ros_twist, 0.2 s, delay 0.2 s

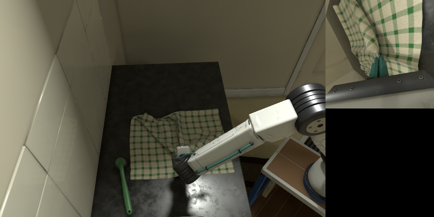R 571 -534 54, -44 -51 -74, 49 55 -67, 2. Camera 1033 -153 1096, -44 -46 -77, -69 72 -3

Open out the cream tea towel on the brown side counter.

twist: {linear: {x: 0.006, y: 0.007, z: -0.009}, angular: {x: 0.00, y: 0.00, z: 0.00}}
gripper: {position: 0.000}
